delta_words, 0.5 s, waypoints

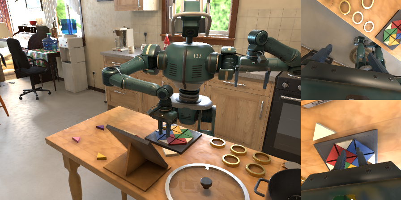R 62 541 950, 0 100 0, -79 0 62, 31. L 447 308 973, 0 100 0, -95 0 31, 110. Base. Camera 590, 0 36 93, 100 1 0

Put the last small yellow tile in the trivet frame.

R left 135 up 11 away 3 cw 33 open 9
